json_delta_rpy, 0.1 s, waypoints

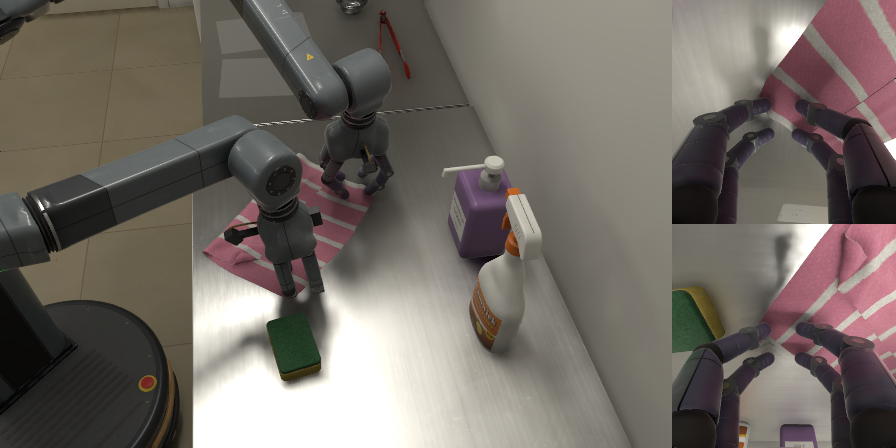R 618 324 931, 9 11 -99, -75 66 1, 30, tips 22 -25 176, 22 24 176, -22 24 176, -22 -23 176. L 562 556 931, -9 8 -99, -66 -75 0, 28, tips 22 22 176, 22 -25 176, -22 -22 176, -22 21 176. Camera 1036 -144 1791, -39 52 -76, 80 59 0

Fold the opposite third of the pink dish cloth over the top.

{"right": {"position": {"x": -2.4, "y": 2.9, "z": -2.8}, "rotation": {"roll": 0.1, "pitch": 0.1, "yaw": 0.0}, "grip": 0.14, "thumb": {"thumb_x": 0.0, "thumb_y": 4.5, "thumb_z": 0.0}, "index": {"index_x": 0.0, "index_y": -5.0, "index_z": 0.0}, "middle": {"middle_x": 0.0, "middle_y": -5.0, "middle_z": 0.0}, "ring": {"ring_x": 0.0, "ring_y": 5.5, "ring_z": 0.0}}, "left": {"position": {"x": -3.0, "y": -1.8, "z": -3.4}, "rotation": {"roll": 0.0, "pitch": 0.4, "yaw": 0.0}, "grip": 0.13, "thumb": {"thumb_x": 0.0, "thumb_y": -4.9, "thumb_z": 0.0}, "index": {"index_x": 0.0, "index_y": 5.0, "index_z": -0.1}, "middle": {"middle_x": 0.0, "middle_y": 5.0, "middle_z": 0.0}, "ring": {"ring_x": 0.0, "ring_y": -6.0, "ring_z": 0.0}}}
